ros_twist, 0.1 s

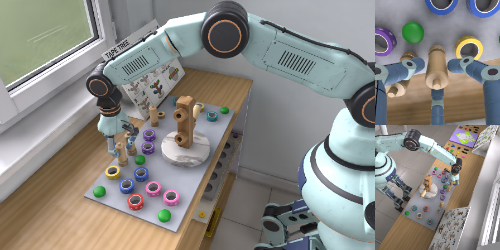R 611 162 78, -1 0 -100, 68 73 -1, 35, tips 0 -28 145, 20 12 144, -21 12 144. Base. Camera 147 674 708, 31 -71 -63, -92 -40 -1

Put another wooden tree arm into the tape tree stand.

twist: {linear: {x: -0.009, y: -0.004, z: -0.042}, angular: {x: 0.00, y: 0.00, z: 0.00}}
gripper: {position: 0.037}
thumb: {thumb_x: 0.000, thumb_y: -0.107, thumb_z: 0.028}
index: {index_x: 0.147, index_y: 0.080, index_z: 0.053}
middle: {middle_x: -0.141, middle_y: 0.089, middle_z: 0.053}
cmd_vel: {linear: {x: 0.000, y: 0.000}, angular: {z: 0.00}}
